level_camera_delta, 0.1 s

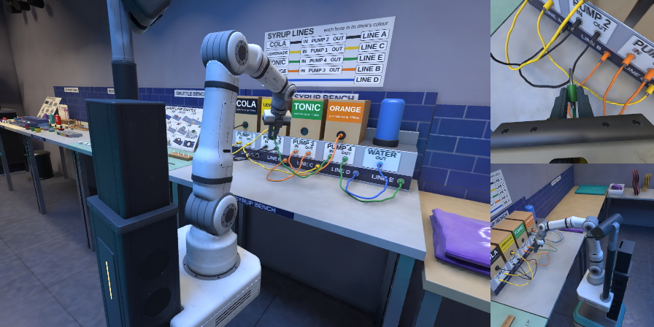R 126 160 1059, -9 87 49, 99 0 17, 14. Base. Camera 348, 1 27 96, 100 -4 0

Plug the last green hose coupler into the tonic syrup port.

R529493510500519499486 B500500500
